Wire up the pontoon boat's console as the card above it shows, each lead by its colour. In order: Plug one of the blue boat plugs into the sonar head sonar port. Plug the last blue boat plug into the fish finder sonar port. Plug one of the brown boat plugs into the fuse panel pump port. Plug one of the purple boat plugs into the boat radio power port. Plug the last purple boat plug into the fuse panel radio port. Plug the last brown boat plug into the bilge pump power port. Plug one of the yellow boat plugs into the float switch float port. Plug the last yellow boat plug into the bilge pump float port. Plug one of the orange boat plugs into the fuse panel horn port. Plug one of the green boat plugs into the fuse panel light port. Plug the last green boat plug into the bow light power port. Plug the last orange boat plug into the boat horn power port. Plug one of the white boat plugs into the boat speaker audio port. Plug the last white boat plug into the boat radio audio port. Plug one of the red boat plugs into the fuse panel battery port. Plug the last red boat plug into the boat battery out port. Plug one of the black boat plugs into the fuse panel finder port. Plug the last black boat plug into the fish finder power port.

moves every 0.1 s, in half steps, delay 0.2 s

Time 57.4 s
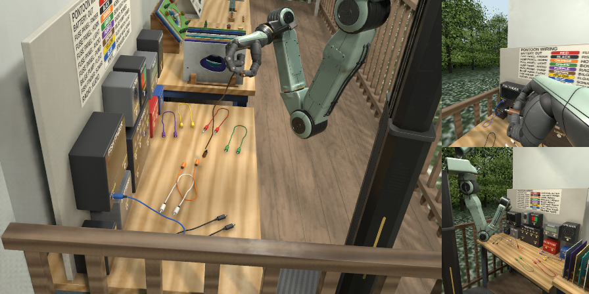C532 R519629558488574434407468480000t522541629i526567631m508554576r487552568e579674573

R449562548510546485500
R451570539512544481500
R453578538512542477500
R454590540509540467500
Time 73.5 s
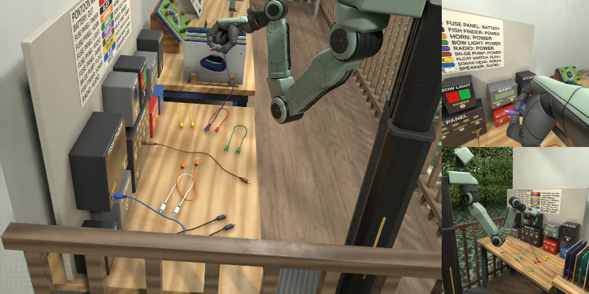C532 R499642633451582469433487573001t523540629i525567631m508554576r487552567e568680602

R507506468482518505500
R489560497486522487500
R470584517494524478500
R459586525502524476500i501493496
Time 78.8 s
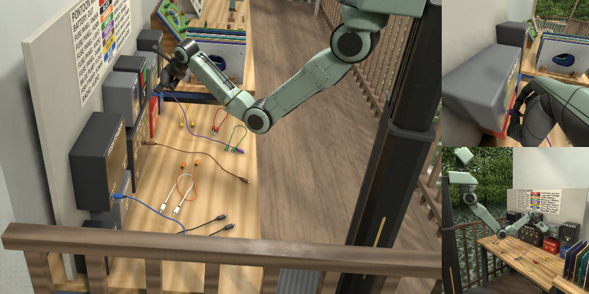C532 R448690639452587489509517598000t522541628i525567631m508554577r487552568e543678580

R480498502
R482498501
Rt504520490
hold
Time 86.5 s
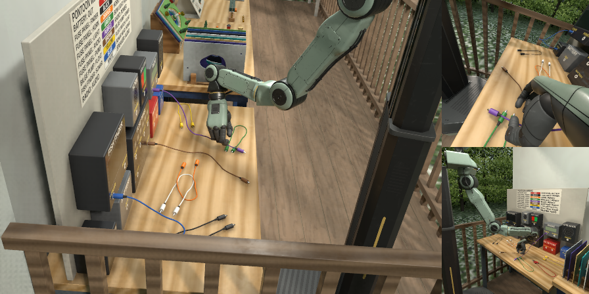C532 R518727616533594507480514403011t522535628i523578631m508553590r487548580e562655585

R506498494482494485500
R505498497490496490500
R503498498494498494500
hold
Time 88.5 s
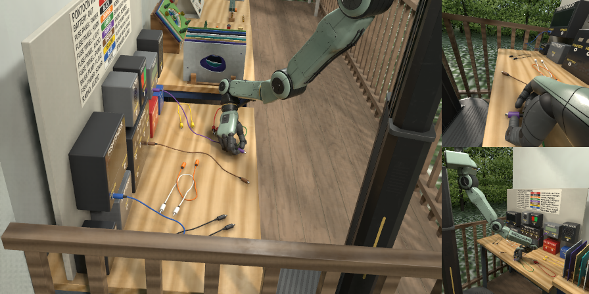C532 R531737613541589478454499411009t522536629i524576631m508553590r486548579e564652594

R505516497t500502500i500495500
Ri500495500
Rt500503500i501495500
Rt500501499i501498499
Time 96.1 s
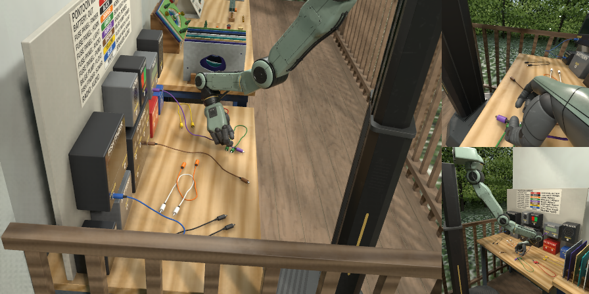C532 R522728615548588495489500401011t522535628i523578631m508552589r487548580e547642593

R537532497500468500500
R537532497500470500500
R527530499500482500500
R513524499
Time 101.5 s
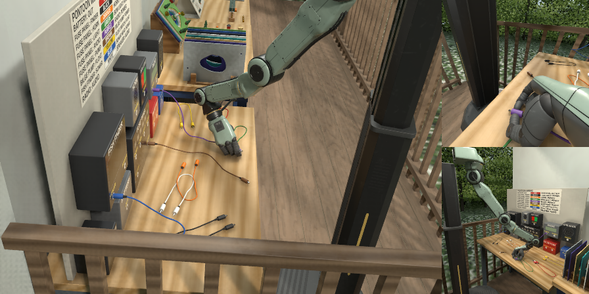C532 R530739614547588506514500401002t523539628i525568630m508554576r486551567e544641593

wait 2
R500500500
hold
Rt500507498i501494497
hold
Rm500500501r500500501
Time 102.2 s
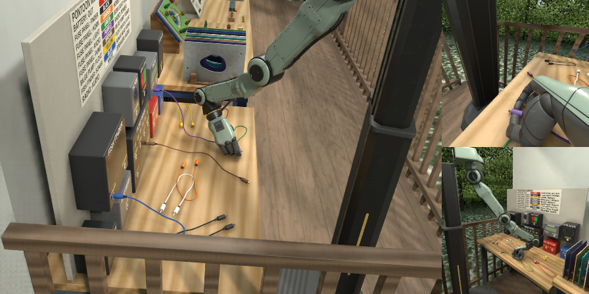C532 R529739615548588506514500401002t523539628i525568630m508554576r486551567e544641594

Rt500503499i500499499m500499505r500499504
Rt499498500i499506500m500500508r500497508
Rt499496501i499508500m500499511r500498507
Ri499508500m500501506r500499508
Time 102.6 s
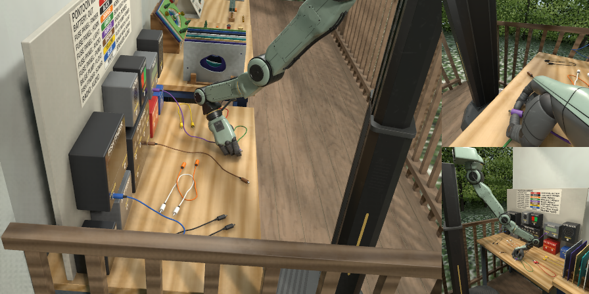C532 R529739615548588506514500401002t523540628i525568630m508554576r486551567e544641594

Rt499496501m500500503r500500509
Rt500497501i500502500m500500504r500500509
Rt500497501
R500502500i500499500m499499504r500500504
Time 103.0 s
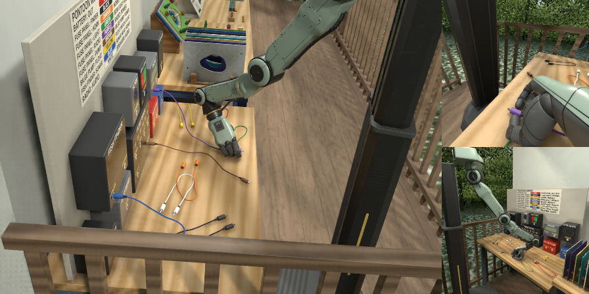C532 R529739614547588506514500401009t522537628i523577630m508554586r487549578e544641593

R496502498m499499504r500500502
R494504497t500502500i500497500m500499501r500500498
Rt500505500i501495500r500500497
R499506498r500500497
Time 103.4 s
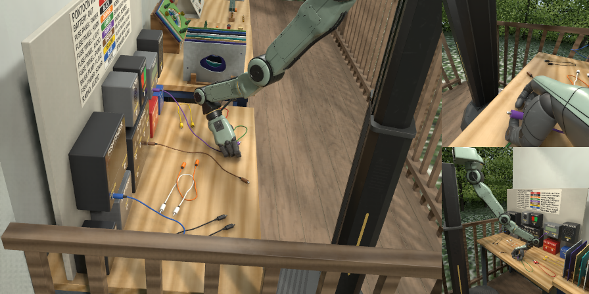C532 R529739614547588506514500401010t522535629i523577630m508552589r487548583e544641593

Ri500495500
R500506500i500495500
Ri500495500
Rt499502500i501495500
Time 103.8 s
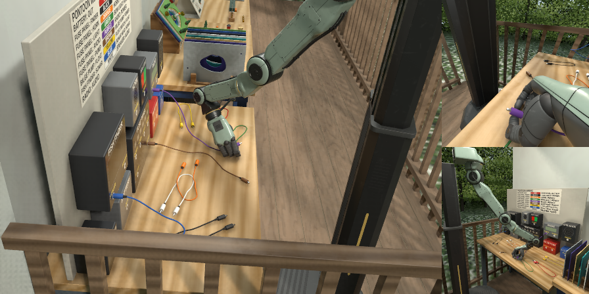C532 R528739614547588506514500401005t523538629i524572631m508552589r487548580e543640594

Rt499504500i501495500m500500501
Rt499505500i501495500
Ri501495500
Rt498505500i500495499
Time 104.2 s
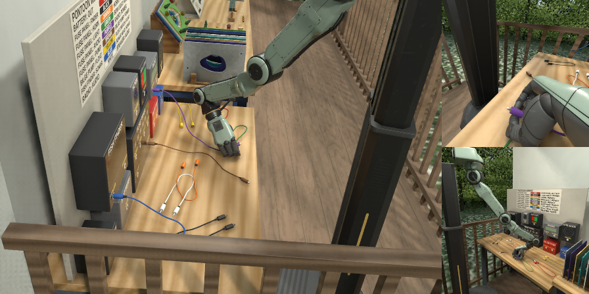C532 R528739614547588506514500401000t523540629i525566631m508552588r487548580e543640594

Rt498505500i500496499
hold
Rt498505499
hold
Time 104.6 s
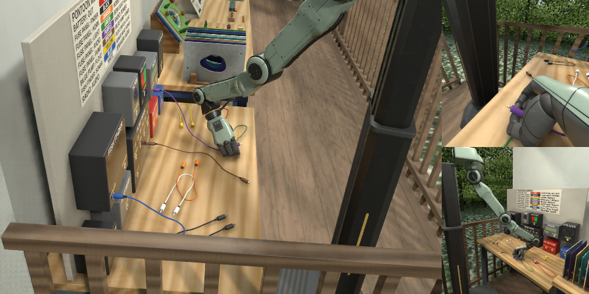C532 R528739615547588507514500401000t524543629i525560630m508552588r487548580e542640594

Rt499505499
Rt499505500
R502504496
R502496496t499505500
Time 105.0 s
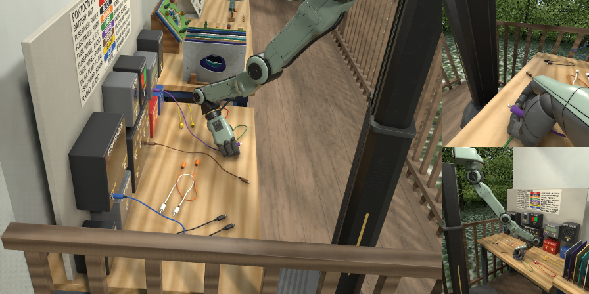C532 R528739615547588507514500401000t523545629i525560631m508552588r487548580e542640594

R502490496t499505499
R500486496499502498500t500506499
R498484492499508498500t500506498
R495486482500518500500t500507498
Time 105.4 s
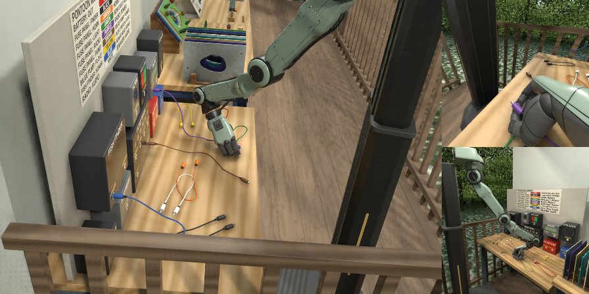C532 R528738614547588506514500401000t523547630i525562631m508552589r487548580e544641592

R494492473500528500500t500502498i501498498
R492496470500534500500t500502498i500499499
R493500467500536500500t501504497i501497498m500500499r500500499
R492502466500536500500t501508496i501494496m500500496r500500496
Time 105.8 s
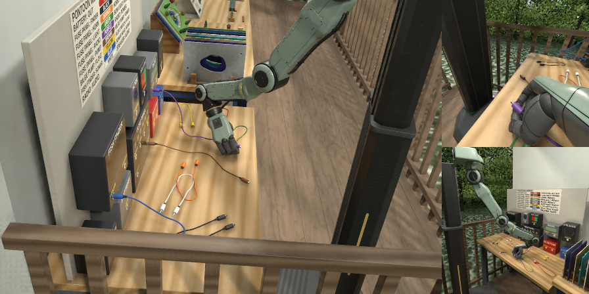C532 R527735610548588500500500400000t522548630i525563632m508552589r487548580e549645590

R493502467500536500500t501508496
R495502471498534501500m500500496r500500496
R497508474498528501500m500500496r500500497
R497514483500516500500m500500496r500500497
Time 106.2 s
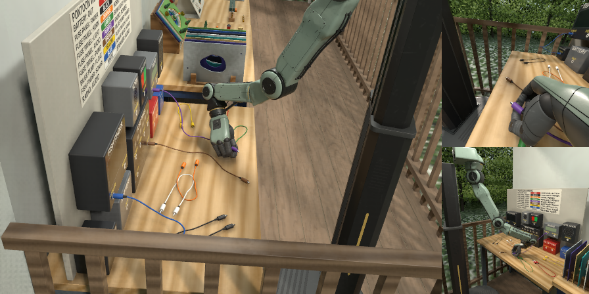C532 R525735602547588487473500404000t522549629i525563631m508552586r487548577e556649585

R498518492500506500500m500500496r500500497
R499516498m500500496r500501497
R500512500t501506497i501495497m500500498
Rt501498499i500502499m500500502r500500502
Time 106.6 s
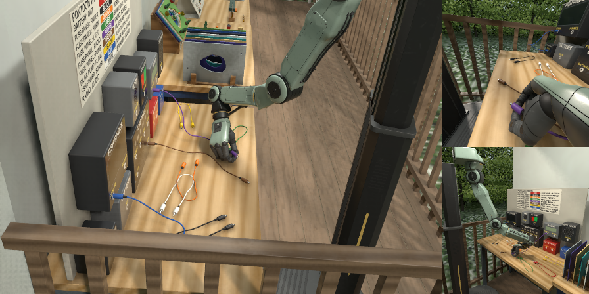C532 R525738598544587480460500408000t522549629i525563631m508552582r487548573e559650583

Rt500489500i499512500m500500506r500499506
Rt500484502i498516500m500500505r500499507
Rt499485502r500500506
Rt499487502m499500505
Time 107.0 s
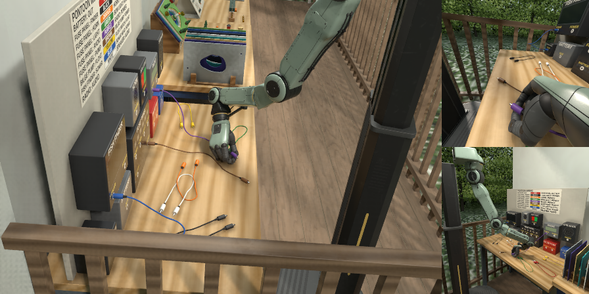C532 R524739598544588480460500408000t523547628i525566630m508552582r487549574e558650584

Rt499491501
Rt499493500
hold
Rt499495500
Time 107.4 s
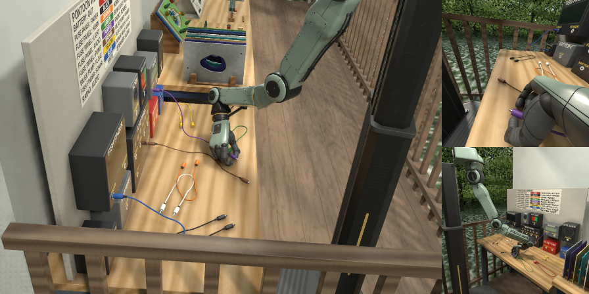C532 R524739598544588481460500408014t523532629i523579631m508552588r487549580e558650584

Rt499502499i500497499m500500499r500500499
Rt500506499i501495498m501500497r500500496
Rt500509498i501493497m501500496
Ri501495498m500500496r500500496
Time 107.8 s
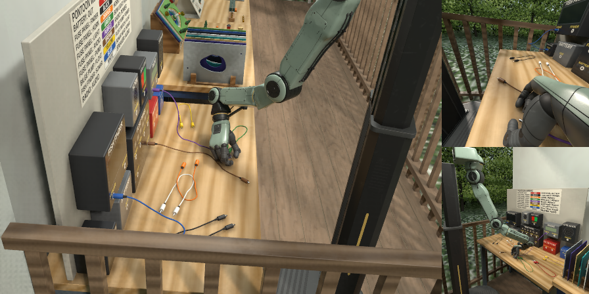C532 R524739598544588481460500408018t523528628i523579630m507552589r487549580e558650584

Rt499499501i499505502m500500503r500500503
R500500504500506500500t500498502i499504503
R497498515500518500500t500499502i499504502m500500503
R492498523500528500500t500498501m500501501
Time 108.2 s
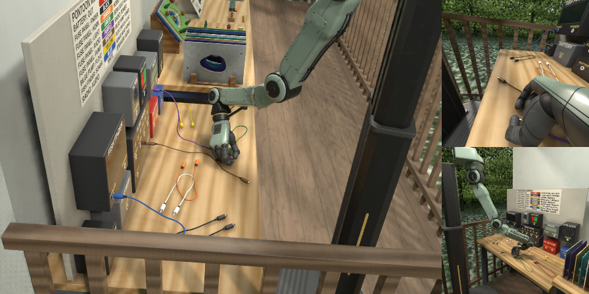C532 R525739598544588480460500408007t523536627i524574628m508552585r487549576e558650584

R486500524500532500500t500501499i501497499
R482500522500530500500t499500500i500499500m500500501
R480500518500524500500t500501500i500501500
R480500514500516500500i500502501
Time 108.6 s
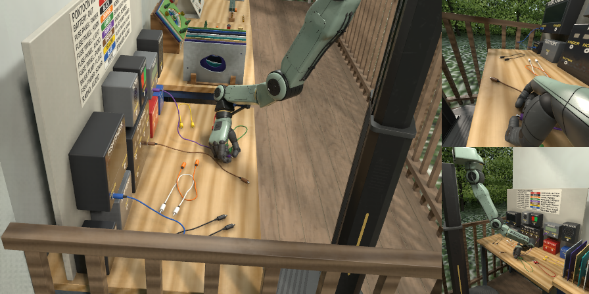C532 R523739602540587472443500418011t523534628i523577630m508553589r487549579e560649587

R484500512i500501500
R489502509t500502500i500497500
Rt499500500i500495500
R500502500
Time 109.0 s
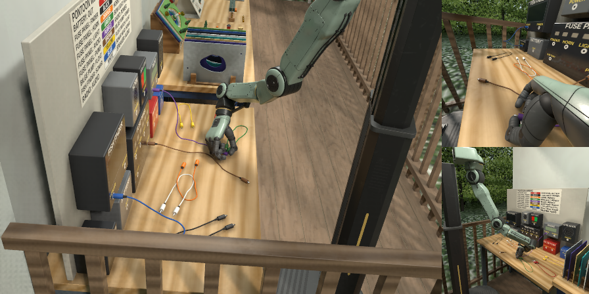C532 R518739605536587467433500426011t523535628i524578631m508552590r487549579e559648590

Ri501495500
R500504500t500499500i501495500
R500504500i501495500
Ri500495500
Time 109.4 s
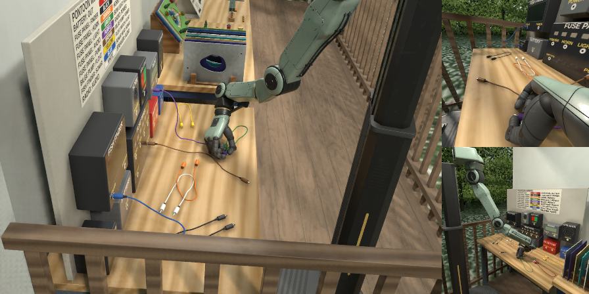C532 R518739605536587468433500425008t522536628i524573631m508552590r487549579e558647591

Ri500495500
Ri500495500
Ri500500499
Rt499503500i500499499m500500499r500500499
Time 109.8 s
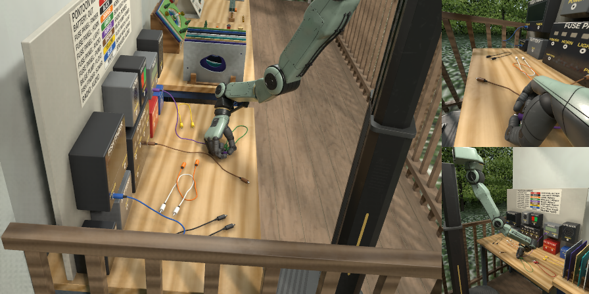C532 R518739605536587468433500425005t523535628i525567631m508552589r487549579e558647591

Rt500505499i501497498m500500496r500500496
Rt500506498i501496498
Rm500500496r500500496
Rt500506499i501495499m500500496r500500497
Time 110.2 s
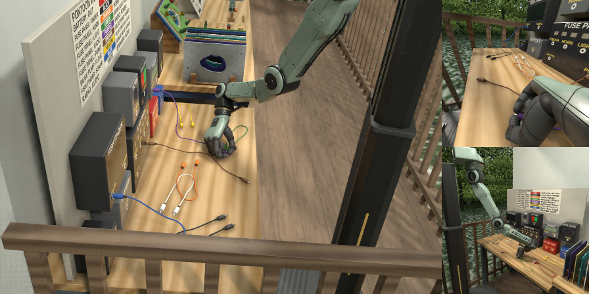C532 R518739606536587468433500425002t523537628i525564629m508552588r487549578e558647591

Rm500500496r500500497
Rm500500496r500500497
Rt499505499i500495498m500500496r500501497
Rt499506499m500500496r500501497
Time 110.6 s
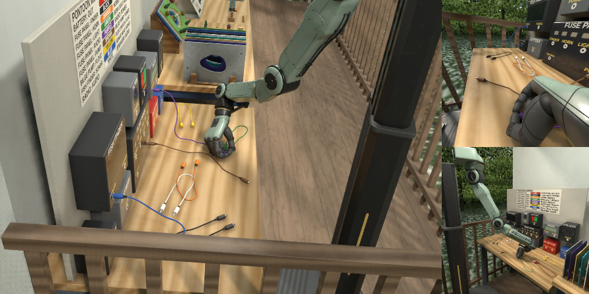C532 R518739605536587468433500425000t523542627i526560629m508552583r487549574e558647591

Rt500506499i501495498m500500497r500501497
Rt500506499m500501497r500501497
Ri501495498
Rt500506498i499498499m500501498r500502499
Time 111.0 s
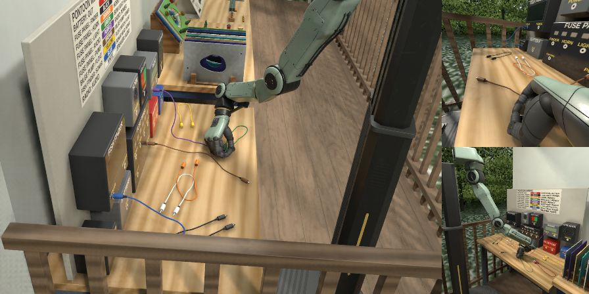C532 R518739605536587468433500425000t523544627i526558628m508553578r487550570e558647591

hold
Ri500498498
hold
hold
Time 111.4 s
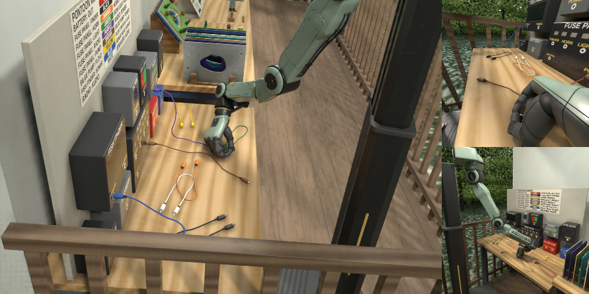C532 R518739605536587468433500425000t523545628i526559629m508554576r487552568e558647591

hold
hold
hold
hold
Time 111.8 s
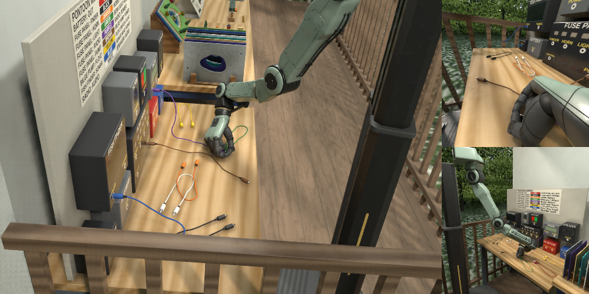C532 R518739606536587468433500425000t523545627i526559629m508554575r487552568e558647591

R500500500
hold
hold
hold
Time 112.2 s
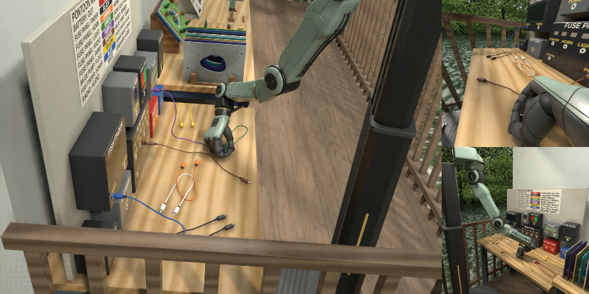C532 R518739606536587468433500425000t523545628i526560629m508554575r487552568e558647591

hold
Rt500504499i500498499m500500501r500499500
Rt500498500i499506500m500499506r500498505
Rt500491502i498515501m500498509r500497509
Rt500489501i498517501m500499508r500500508
Rt499489501r500499504
Rt499493501m500501506r500500504
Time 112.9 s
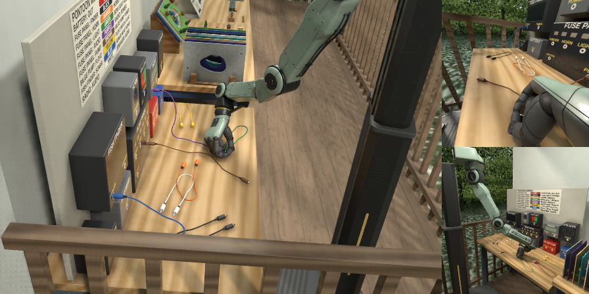C532 R518739606536587468433500425000t522545628i525563629m508553579r487550570e558647591

Rt500497500r500500504
Rm500500503r500500505
R500494500t500501500m499500503r499499505
R498476501r499499505
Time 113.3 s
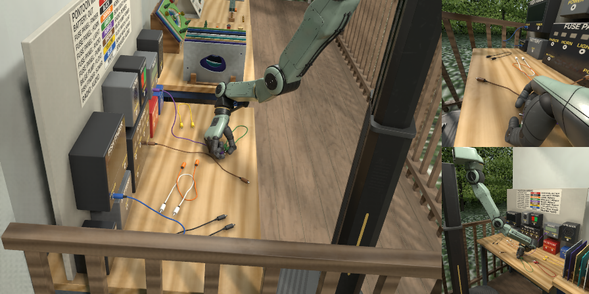C532 R517739606536588468433500425013t522533629i523578630m508552588r487549577e558647591

R483460514t500502500r500499502
R462458535500498500500r500500498
R452464546500496500500m500500499
R456478544r500500498
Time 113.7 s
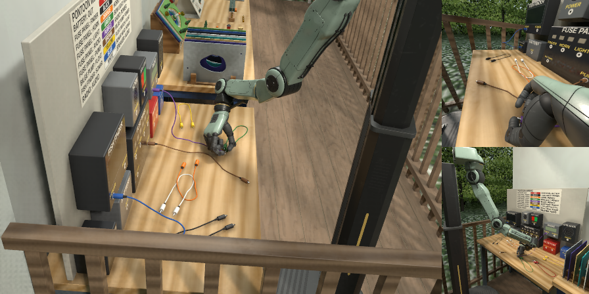C532 R516734607536588468433500425012t522534629i524578630m508552590r486548583e558648590

R461488536500498500500
R476492523
R488496511
R495498503500500500500
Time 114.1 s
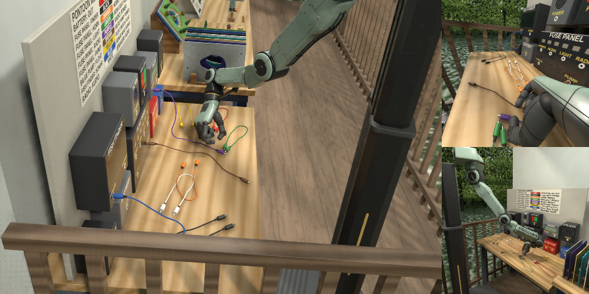C532 R507729615537587468435500424011t522535629i524578630m508552589r486548580e548638602

R498498501
hold
hold
R495482496500490500500
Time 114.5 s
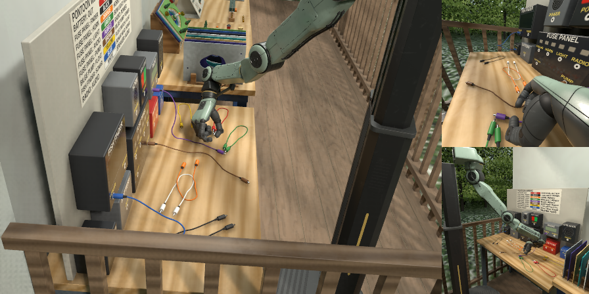C532 R505728618537587468435500424011t522535629i524578630m508552589r486548580e545634606

R491462489500480500500
R489452488500474500500
R490454487500476500500
R493470492500486500500
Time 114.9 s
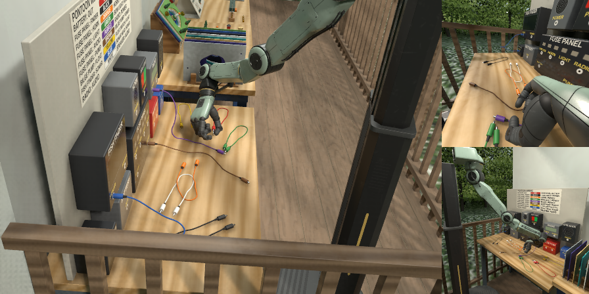C532 R504724617539588472441500419011t522535629i524578630m508552589r486548580e544636603

hold
hold
hold
R500502500
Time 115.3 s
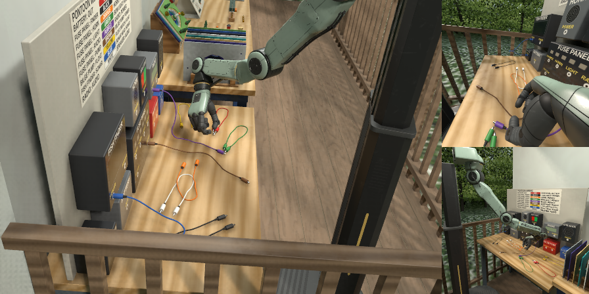C532 R502717615542588477451500413011t522535629i524578630m508552589r486548580e544637600

R500510500e498510501
R500526500e500526500
R500538500e498538501
R500542500e498540501
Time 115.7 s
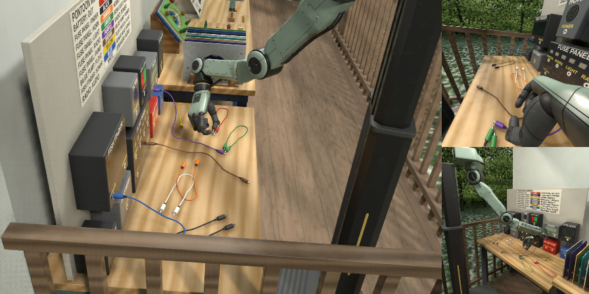C532 R502718616542588476451500413011t522535629i524578630m508552589r486548580e543638600

R500534500e501540497
R500518500e501526497
hold
hold
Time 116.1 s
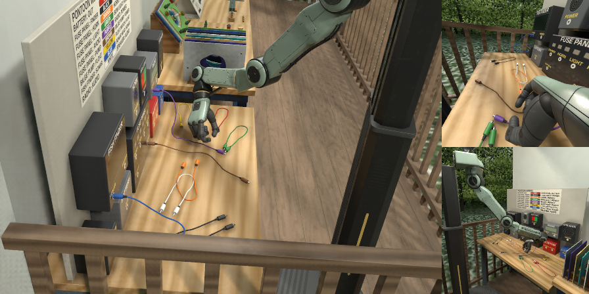C532 R502727616542588476451500413011t522535629i524578630m508552589r486548580e543646600

R502502499
hold
hold
R498500501
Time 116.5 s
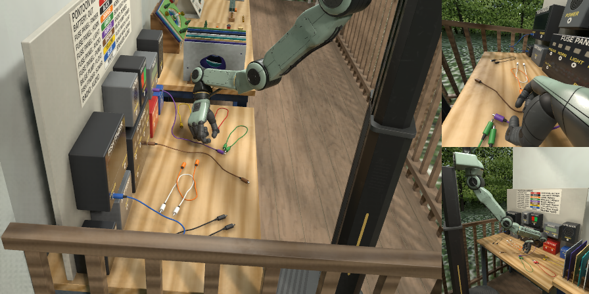C532 R502727616542588476451500413011t522535629i524578630m508552589r486548580e543647600

R499502503500498500500
R499502503
R498502501499500498500
hold
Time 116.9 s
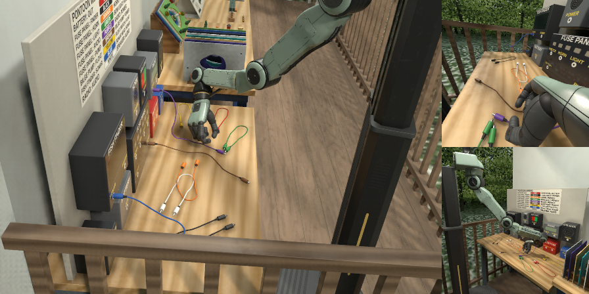C532 R502728616542588477452500412011t522535629i524578630m508552589r486548580e543647601

hold
hold
R511512496
R520524491
